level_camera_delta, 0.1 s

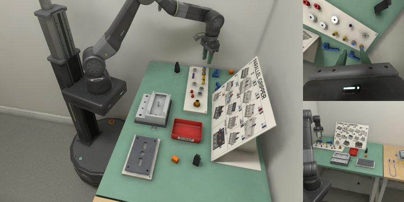R 309 651 1044, 0 100 0, -36 0 93, 40. Base. Camera 774, 0 68 73, 100 1 0

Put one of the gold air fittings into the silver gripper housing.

R501541500500480500500 B500500500
